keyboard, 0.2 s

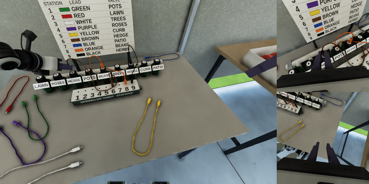R 368 226 278, -15 94 31, 90 0 43, 32. L -356 355 461, 9 69 71, 99 0 -12, 11. Base. Head 0 50. Camera 494, 0 76 64, 100 0 0

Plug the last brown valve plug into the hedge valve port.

L> d1 f3 s3 x11
